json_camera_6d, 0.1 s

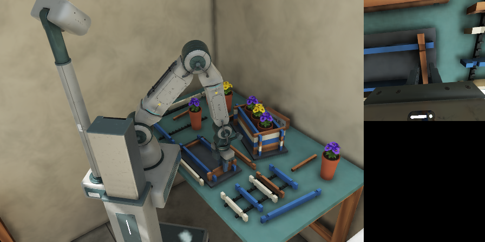R 187 211 1528, 8 81 59, 53 46 -71, 24. Base. Camera 1913, -9 -81 -59
{"arm": {"position": [0.187, 0.211, 1.528], "rotation": [0.844, -0.370, 0.389, 0.530, 0.461, -0.711], "gripper": 0.024}, "base": [0.000, 0.000, 0.000]}

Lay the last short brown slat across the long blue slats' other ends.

{"arm": {"position": [0.186, 0.204, 1.523], "rotation": [0.848, -0.366, 0.383, 0.523, 0.464, -0.715], "gripper": 0.024}, "base": [0.000, 0.000, 0.000]}
